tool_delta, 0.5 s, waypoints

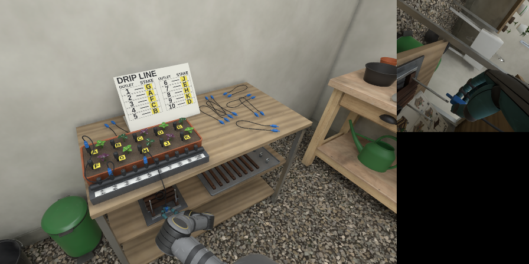R -151 938 560, -55 24 80, -83 -4 -56, 8, tips 13 30 104, 18 51 105, 3 50 105. Base. Camera 1544, 0 63 78, 100 0 0

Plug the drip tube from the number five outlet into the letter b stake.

R456532424520499503492t501516494i499491497m501494498 B500500500
